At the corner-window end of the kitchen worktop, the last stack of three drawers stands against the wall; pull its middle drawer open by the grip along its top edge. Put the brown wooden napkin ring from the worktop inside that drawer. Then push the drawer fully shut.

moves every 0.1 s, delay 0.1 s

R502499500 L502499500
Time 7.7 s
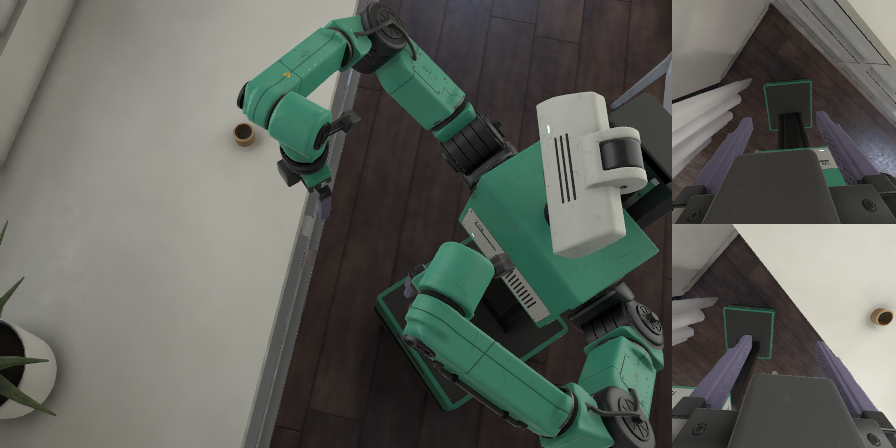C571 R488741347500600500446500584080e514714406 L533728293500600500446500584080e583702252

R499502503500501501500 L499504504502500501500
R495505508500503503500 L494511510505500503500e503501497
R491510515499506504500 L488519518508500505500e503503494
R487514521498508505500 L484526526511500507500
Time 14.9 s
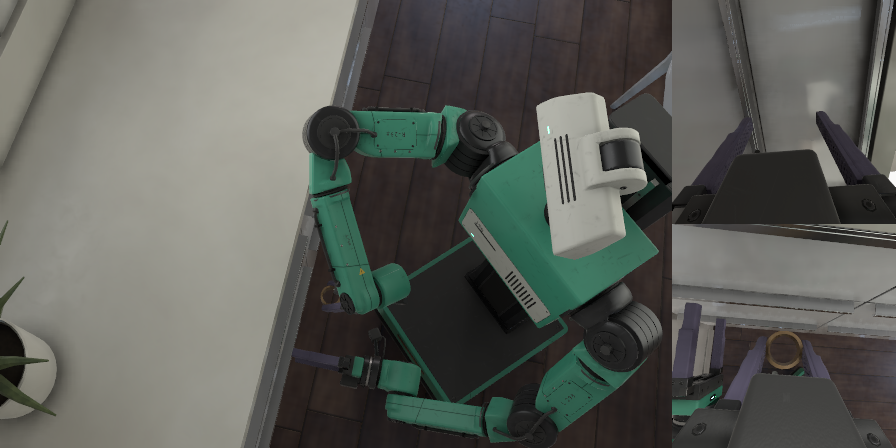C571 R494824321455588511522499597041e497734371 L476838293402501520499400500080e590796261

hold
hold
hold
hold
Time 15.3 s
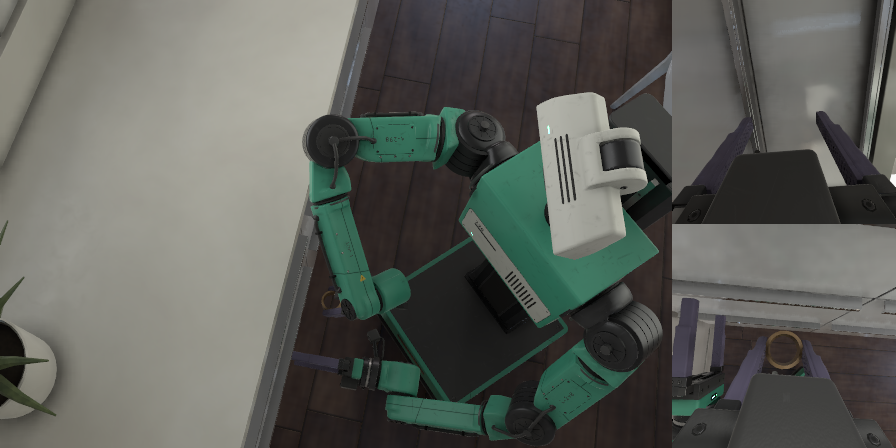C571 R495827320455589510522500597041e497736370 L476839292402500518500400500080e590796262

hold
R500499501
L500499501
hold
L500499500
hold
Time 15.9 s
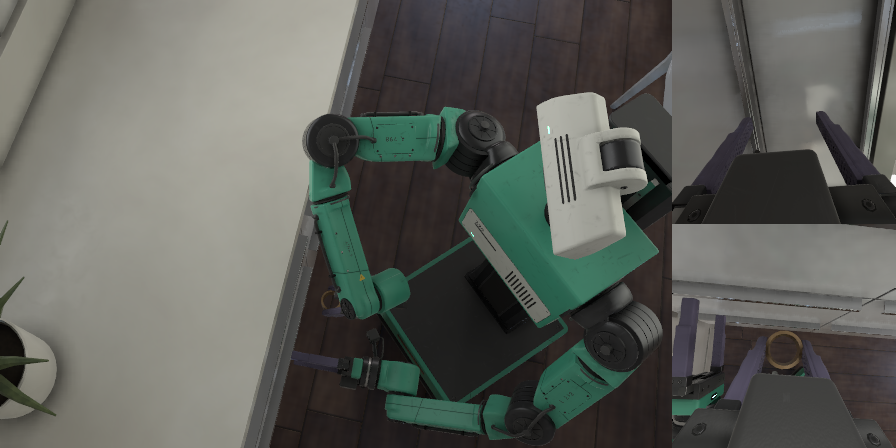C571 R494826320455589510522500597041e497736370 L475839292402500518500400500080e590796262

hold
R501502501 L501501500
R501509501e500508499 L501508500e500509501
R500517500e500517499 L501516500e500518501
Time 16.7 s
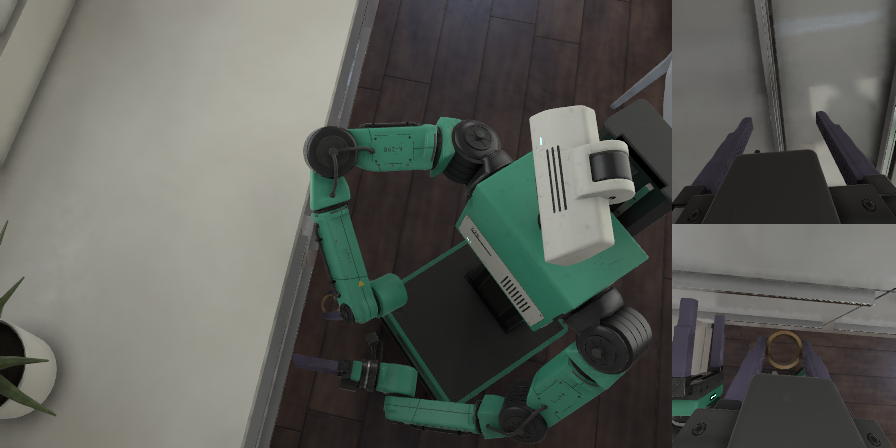C571 R494838320455589511522500597041e497744369 L475850292402500518500400500080e589805263

R501505500 Le502511497
hold
L501499500
hold
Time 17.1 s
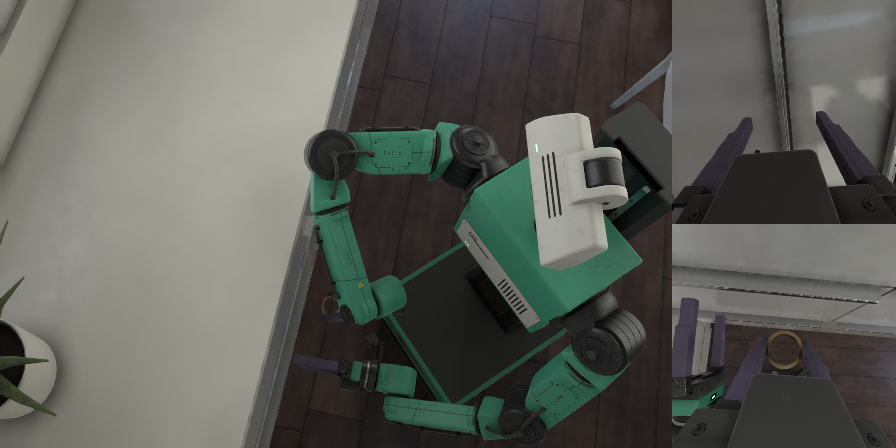C571 R494840320455589510522500597041e497749370 L475852292402500518500400500080e590810262

hold
L492499503500500500460
L482499505e477494511
L476499506e470491515
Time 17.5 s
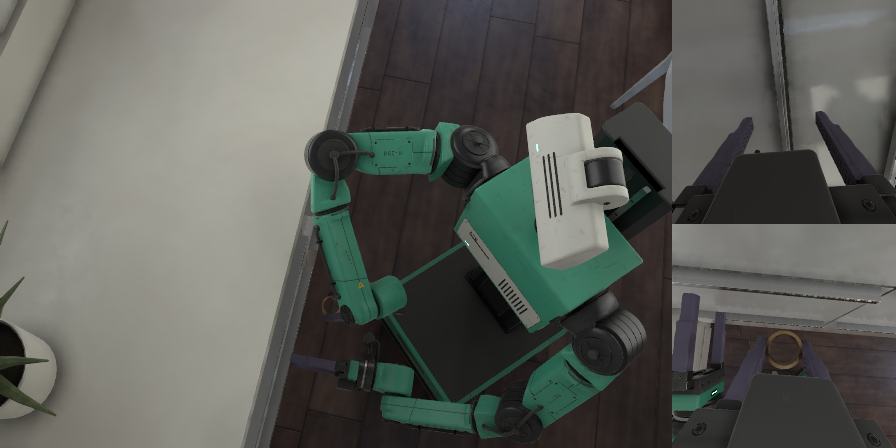C571 R494840320455589511522500597041e497749370 L471852293402500519500400500048e585809265

L476500506e470490519
L480500506e474490519
L486499504e479490517
L493499502
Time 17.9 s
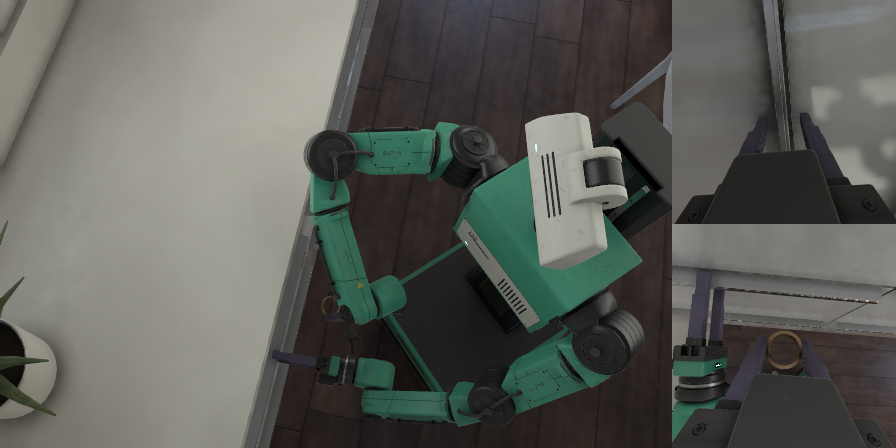C571 R494840320455589511522500597041e497749370 L463853295402499519501400500040e576805271

hold
hold
L501499499
hold
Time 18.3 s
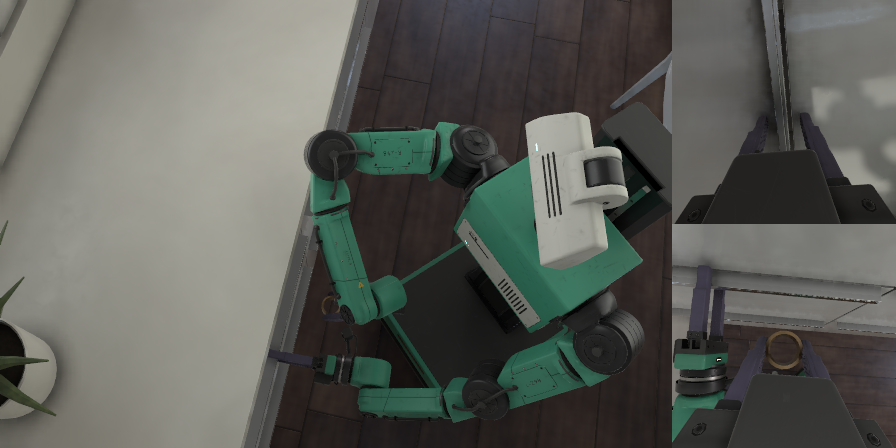C571 R494840320455589510522500597041e497749370 L461853295402500518500400500040e573804273

L501498500500500500460
hold
hold
hold
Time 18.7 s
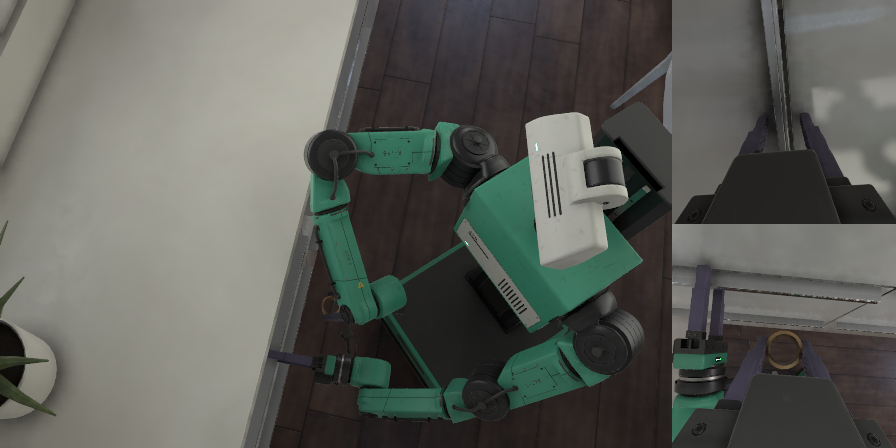C571 R494840320455589510522500597041e497749370 L461853295402501518499400500013e573804273

hold
hold
L502497500
L507497499
L515497497
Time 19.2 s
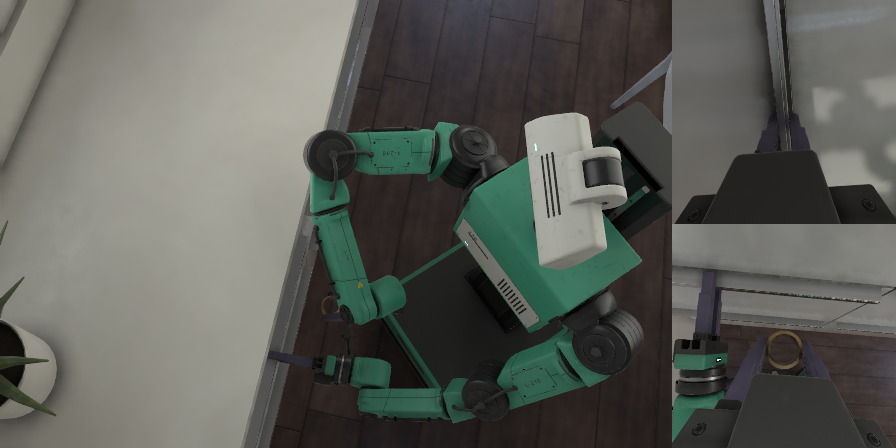C571 R494840320455589510522500597041e497749370 L461853295402500518500400500013e573804273

L525497495
L535497493
L543498491
L546498490
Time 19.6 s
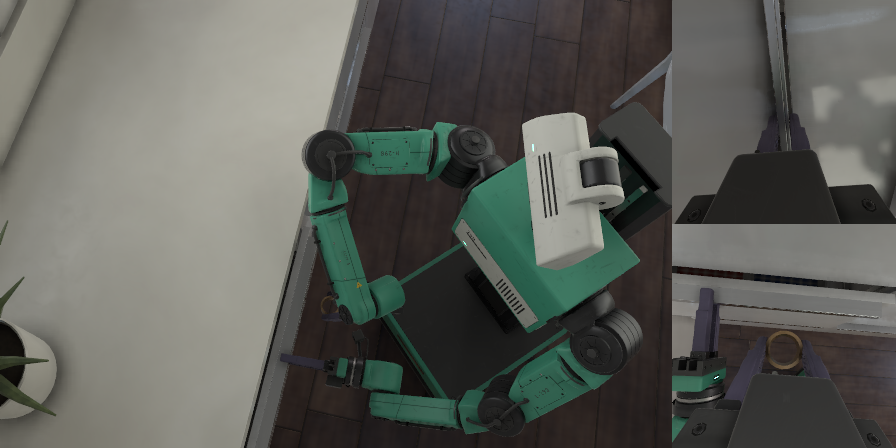C571 R494840320455589510522500597041e497749370 L470853293402500518500400500013e584808265

L549498489
L551498489
L552498489
L552498489
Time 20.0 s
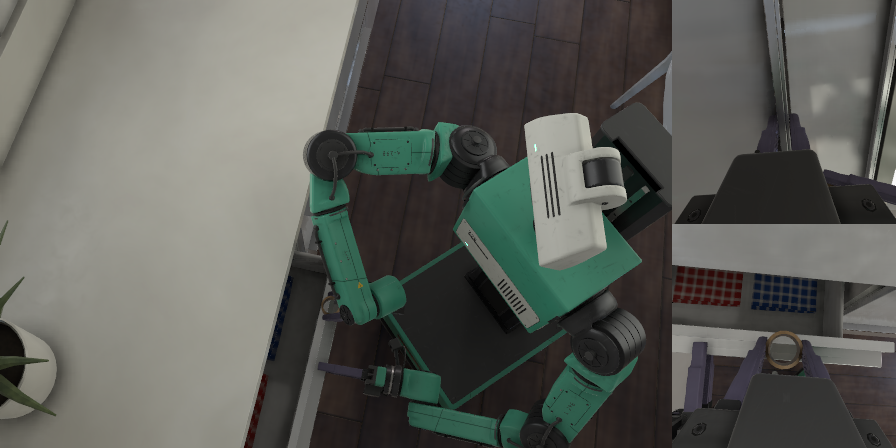C571 R494840320455589510522500597041e497749370 L494853288402500518500400500013e608808252

L551497489
L550497490
L546497491
L540496493
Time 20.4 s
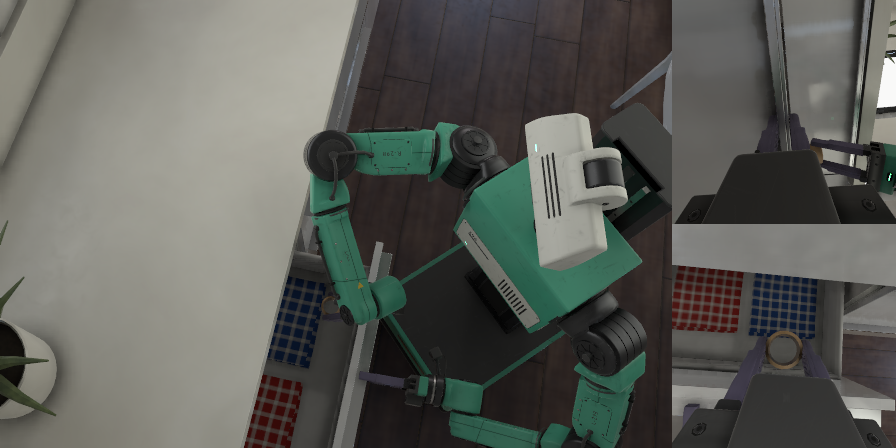C571 R494840320455589511522500597041e497749370 L517853283402500518500400500013e623802246

L534496494
L528496495
L521496497
L514496498
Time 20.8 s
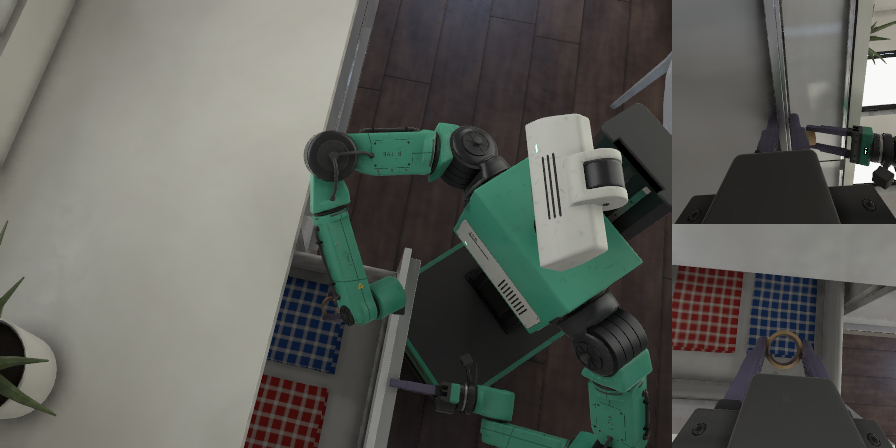C571 R494840320455589511522500597041e497749370 L531853280402500518500400500013e629797244

L507496500
hold
hold
R499510502
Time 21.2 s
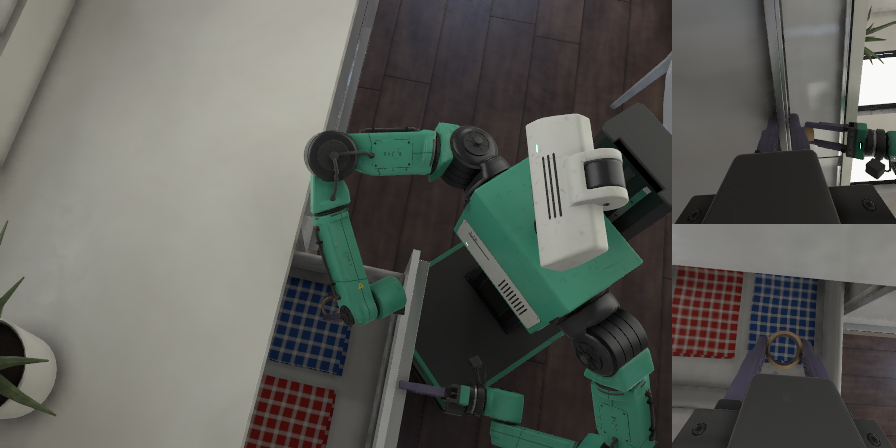C571 R494840320455589511522500597041e497749370 L533853279402500518500400500013e630797243

R495522503
R492534503
R490543504
R489549505
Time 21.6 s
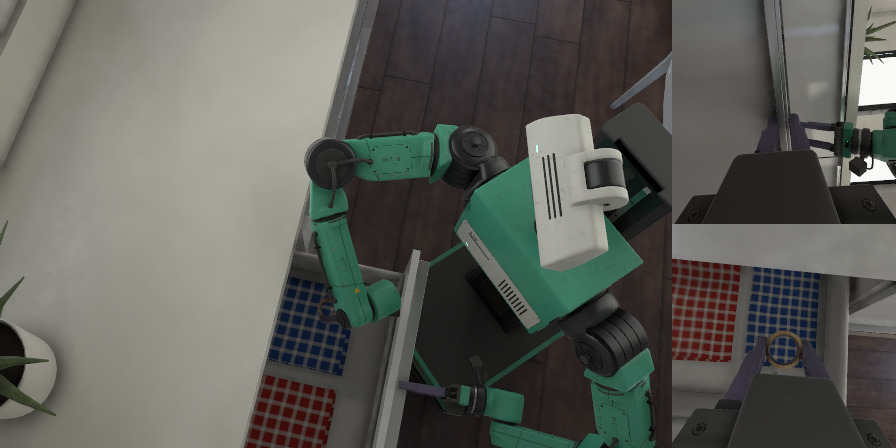C571 R492850321455589511523499597041e497754368 L533853279402500518500400500013e630797243

R489550504
R489550504e505537495
R489551504
R490551504
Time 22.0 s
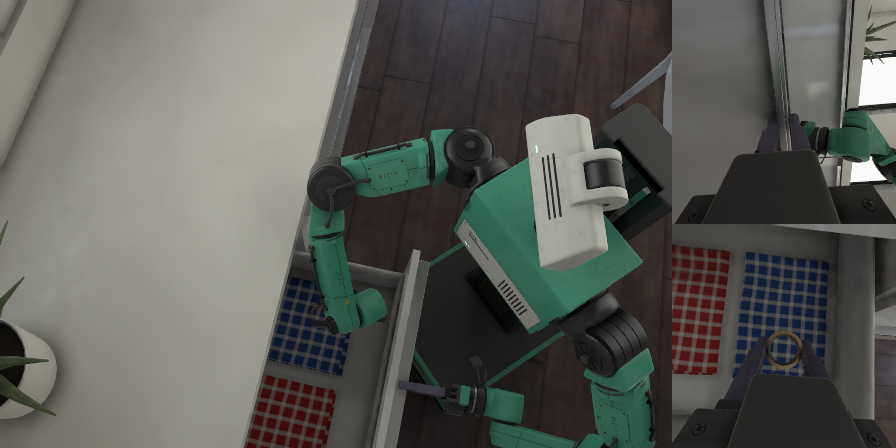C571 R487872322455588512523499597041e498768364 L533853279402500518500400500013e630797243

R491550503
R493548502
R494544502
R496536502
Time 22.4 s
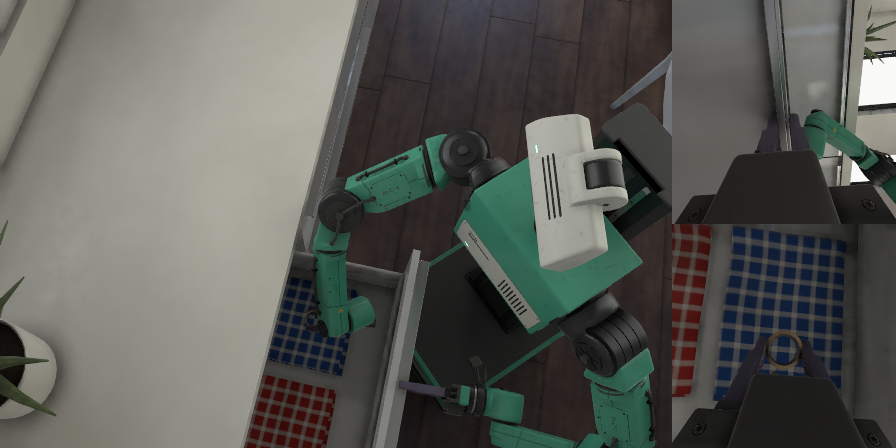C571 R482898323455588512523499597041e506787357 L533853279402500518500400500013e630797243

R497527501
R498519500
R500513501
R501506501
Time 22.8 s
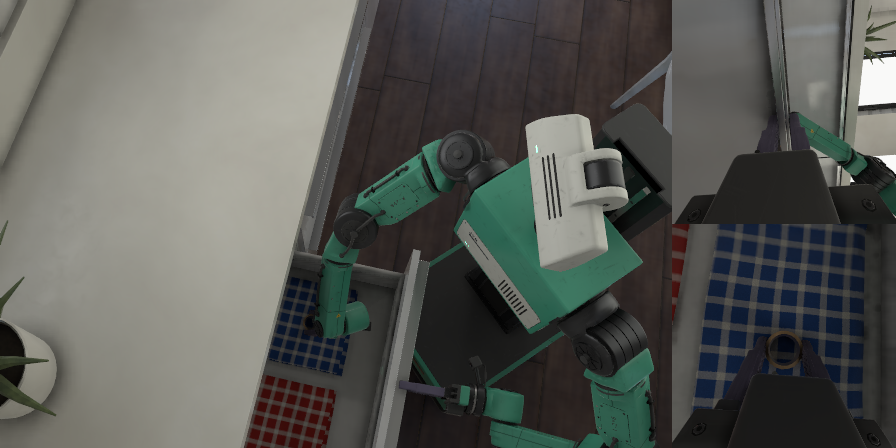C571 R480909323455588511522499597041e512795354 L533853279402500518500400500013e630797243

hold
hold
hold
R501501502500500500519
hold
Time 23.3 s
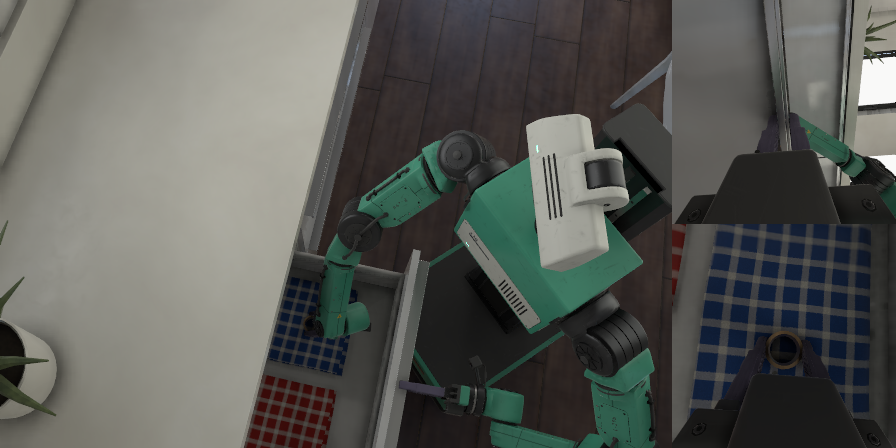C571 R480910323454588510522500598041e512795354 L533853279402500518500400500013e630797243

hold
R500499502
R501496501
R501486501
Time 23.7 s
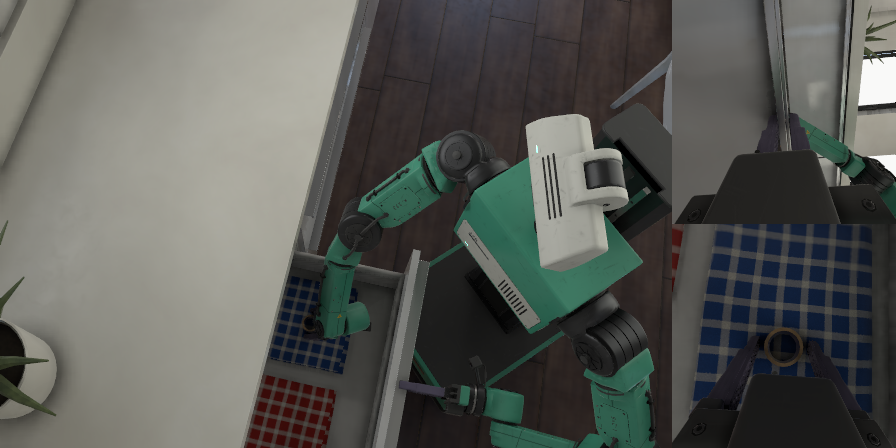C571 R481910323455588510522500598060e513795354 L533853279402500518500400500013e630797243

R501474501
R504463500
R507454499
R509449499
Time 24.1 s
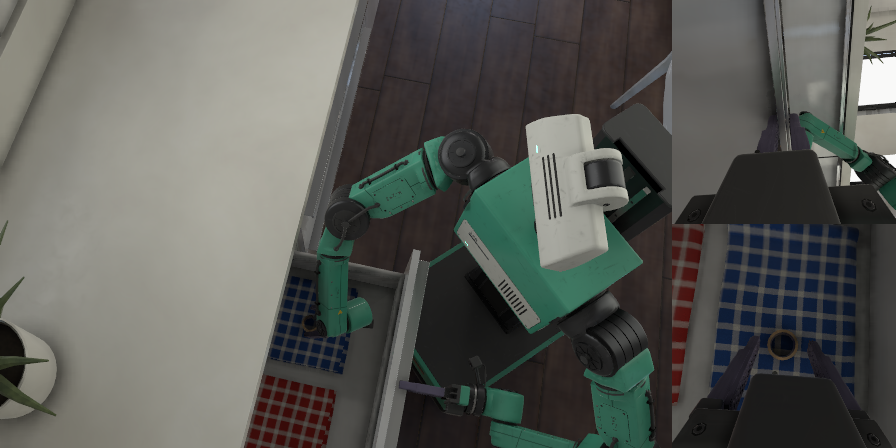C571 R482895323454588510522500598060e503783359 L533853279402500518500400500013e630797243

R510448499
R511448499
R511448499
R510449499
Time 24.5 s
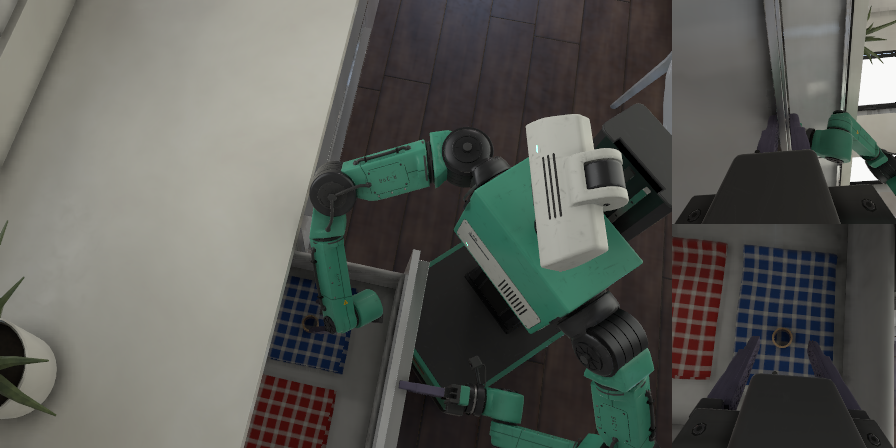C571 R487872322455589509522501598060e498769365 L533853279402500518500400500013e630797243

R510449499
R510450499
R510451499
R510456499
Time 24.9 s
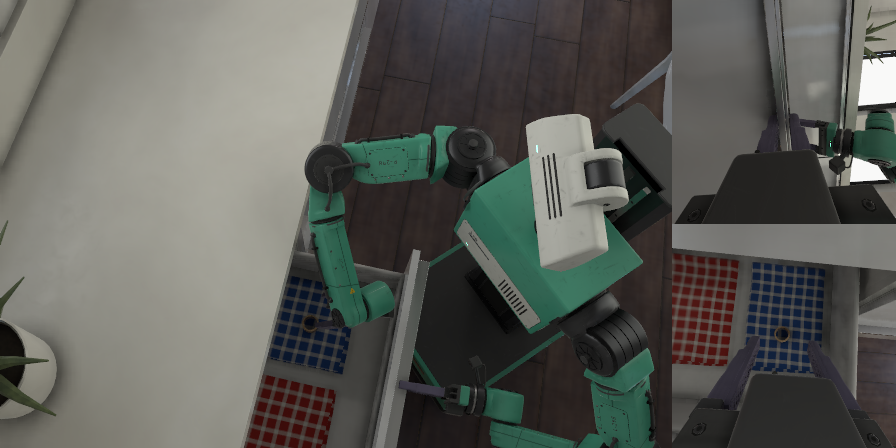C571 R491851321455589510522501598060e496757371 L533853279402500518500400500013e630797243

R508464499
R506473500e501485502
R504482501
R502491501
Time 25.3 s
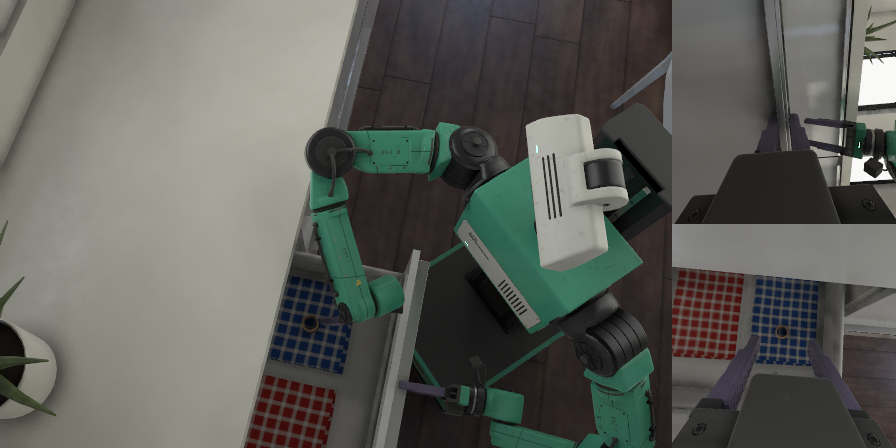C571 R494839320454588510522500598060e497751373 L533853279402500518500400500013e630797243

R501497501
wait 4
R501499502
hold
hold
hold
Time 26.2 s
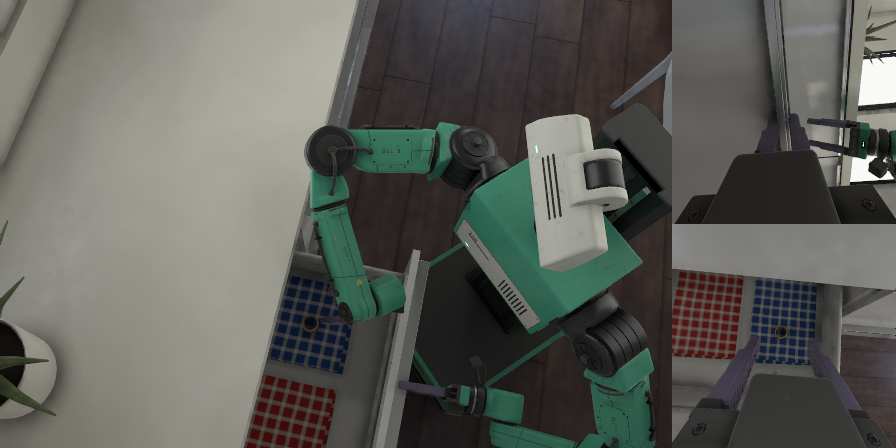C571 R494838320455588510522500598060e497750373 L533853279402500518500400500013e630797243

L495497503
L488497504
L478497507
L470497509
L462497510
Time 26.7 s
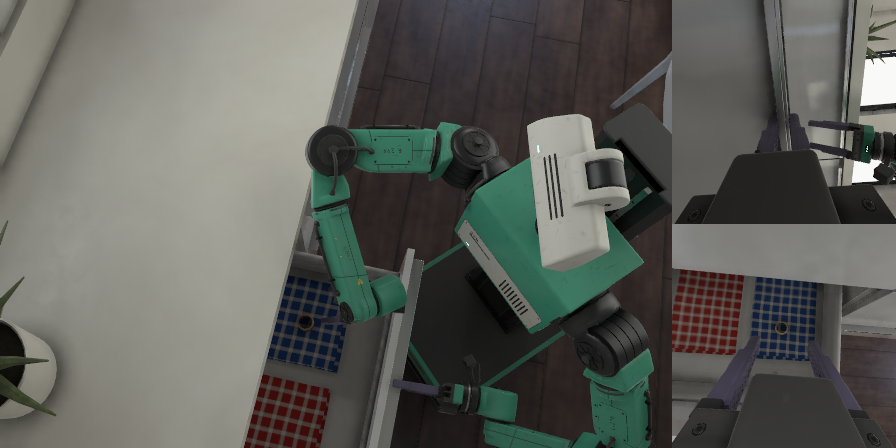C571 R494838320454588510522500598060e497750373 L529853280402500518500400500013e628799244

L456498511
L453497512
L452497512
L450496512
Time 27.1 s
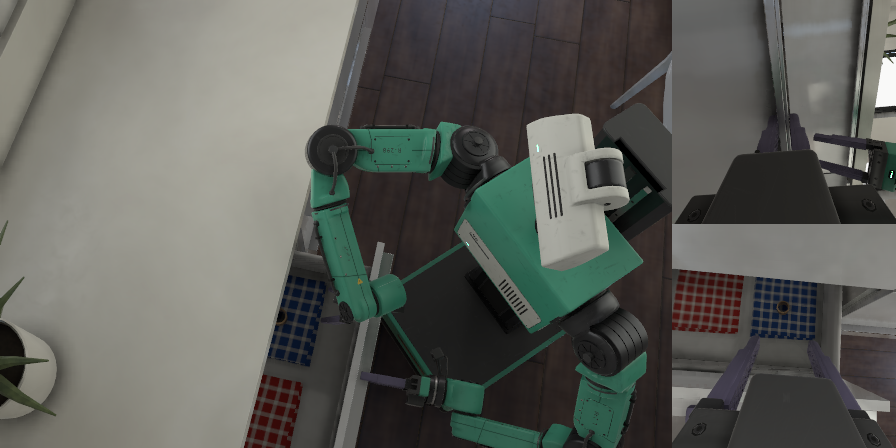C571 R494838321454588510522500598060e497750373 L510853285402500518500400500013e616805248

L449496512
L450496512
L453496511
L458497510
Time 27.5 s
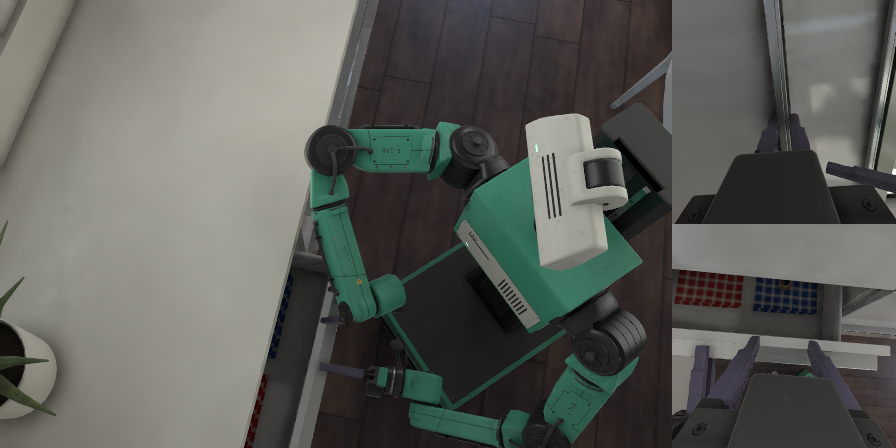C571 R494838321455588510522500598060e497750373 L484853290402500519500400500013e594809258

L464497508
L471497506
L476497505
L482497503
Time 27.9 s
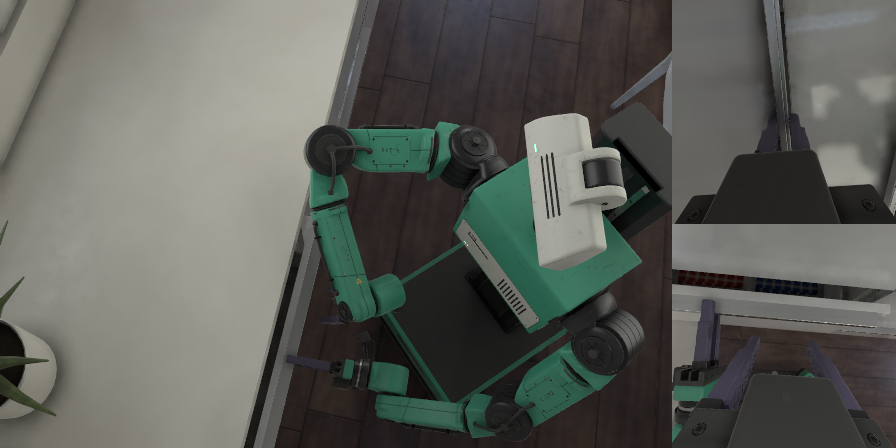C571 R494838321455588510522500598060e497750373 L470853294402500519500400500013e583808265

L486497502
L489497502
L491497502
L496497500
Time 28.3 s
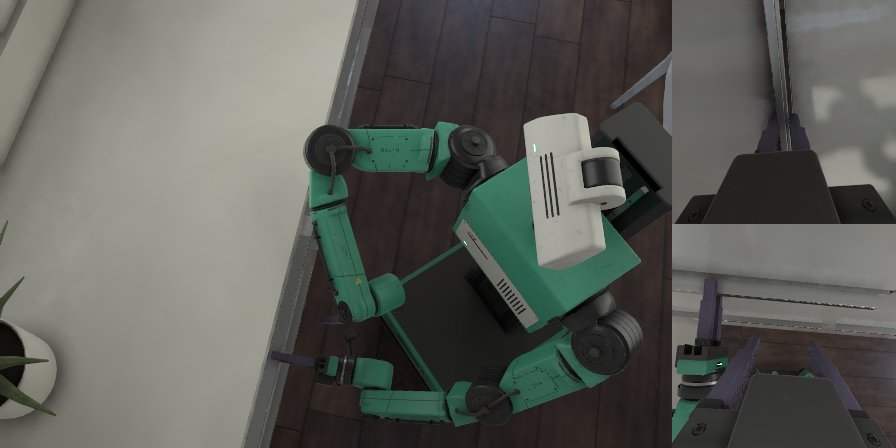C571 R493838321455589510522500598060e497750373 L462853295402500519500400500013e574805272

hold
hold
L499497499500499500529
R501499501
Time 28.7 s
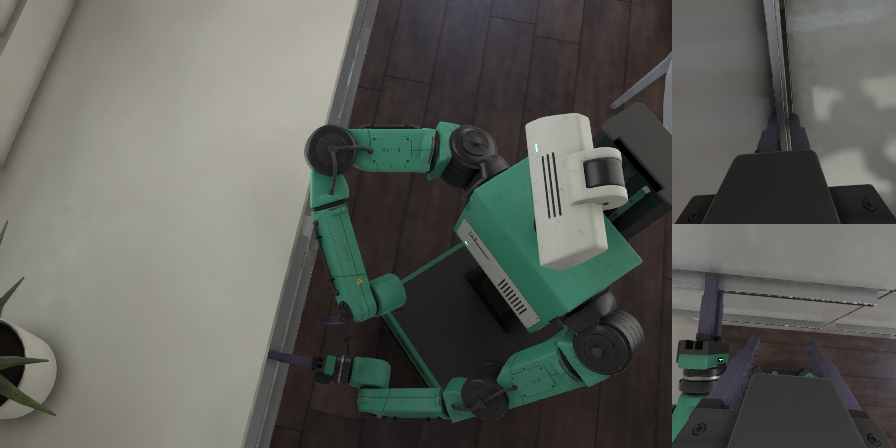C571 R494838321455588510522500598060e497750373 L461853295402500519500400500013e573804274

hold
hold
L504502499
L511501498
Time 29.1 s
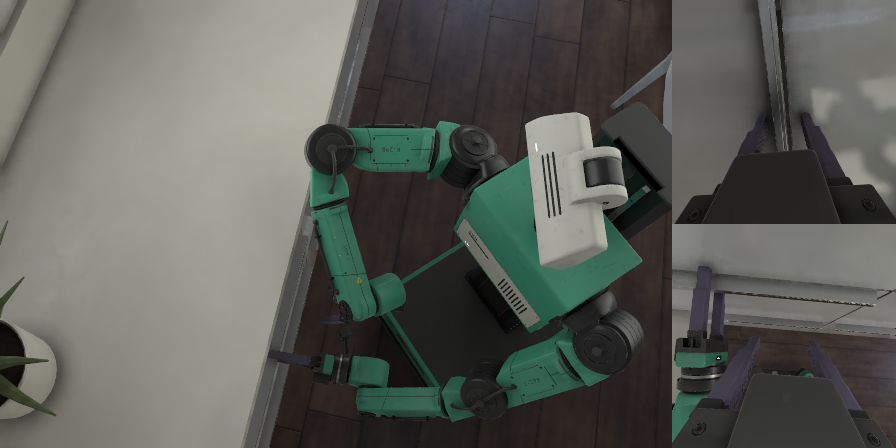C571 R494838321455588510522500598060e497750373 L460852295402500518500400500042e572804274

L519500496
L527499494
L532499493
L531499493
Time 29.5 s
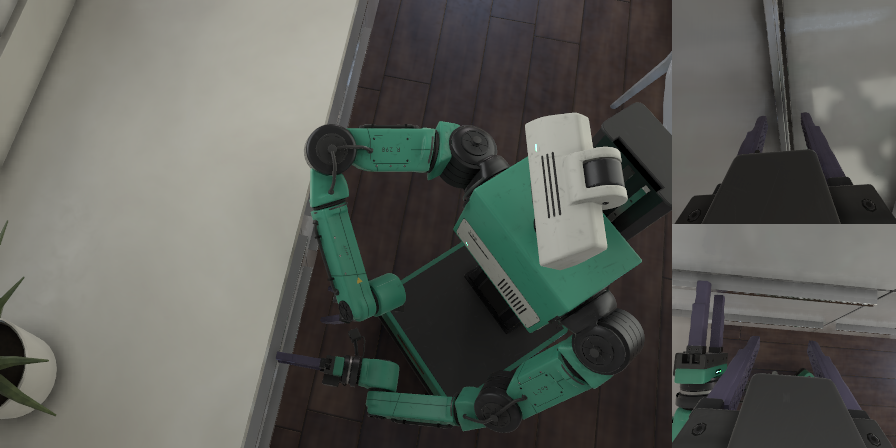C571 R494838321455589510522500598060e497750373 L468852294402500518500400500042e581807266

L527499494
L521499495
L515499496
L508499498
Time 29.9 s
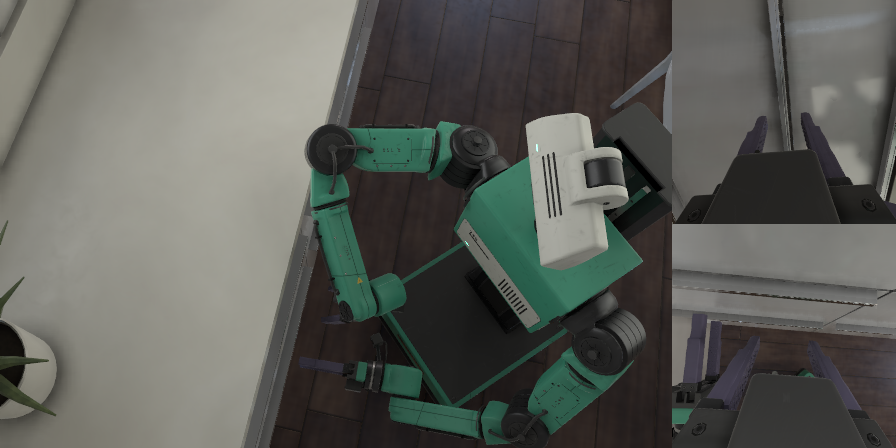C571 R494838321455588510522500598060e497750373 L479852291402501518499400500042e592809259

hold
hold
hold
hold
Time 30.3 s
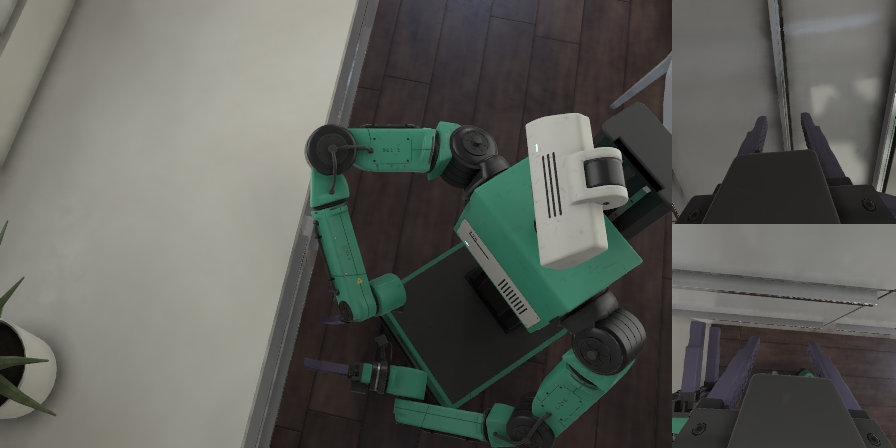C571 R494838321455588510522500598060e497750373 L481852291402500518500400500042e594809258

hold
hold
hold
hold
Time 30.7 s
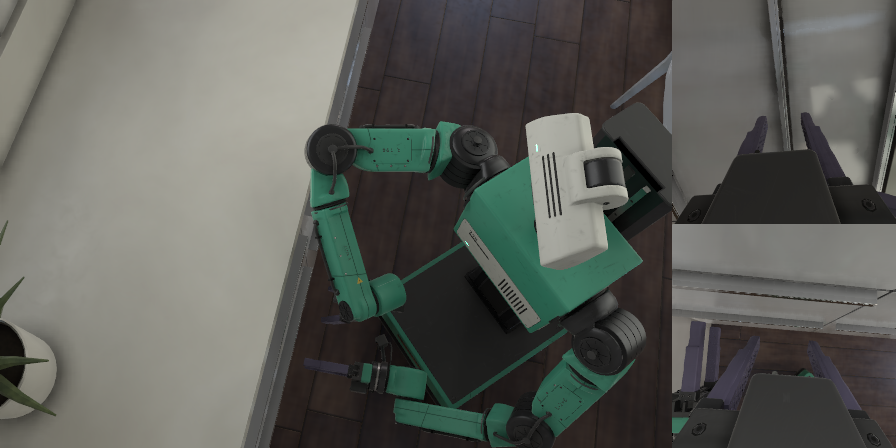C571 R494838321455588510522500598060e497750373 L481852291402500518500400500042e594809258

hold
hold
hold
hold
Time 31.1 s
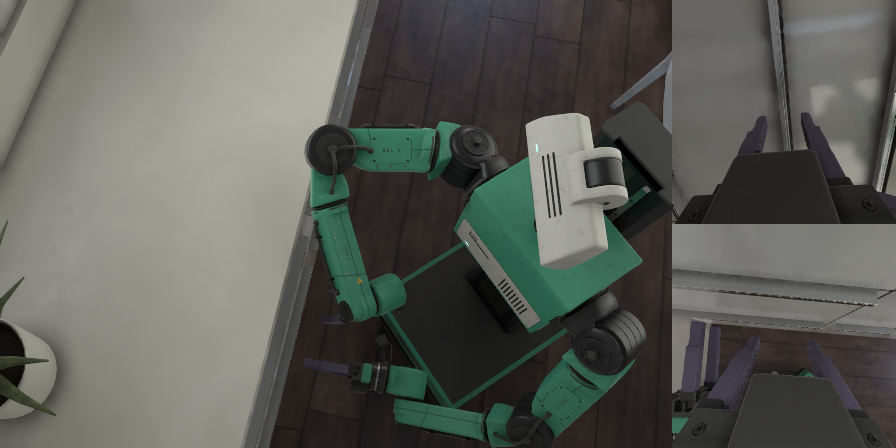C571 R494838321455588510522500598060e497750373 L481852291402500518500400500042e594809258

done
